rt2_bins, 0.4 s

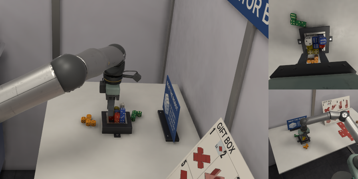R 563 -328 65, 0 1 -100, -94 -34 0, 37. Base. Camera -645 -651 843, 86 17 -48, 24 -97 9

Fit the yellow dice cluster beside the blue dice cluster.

0 127 128 127 128 128 128 186 128 128 128
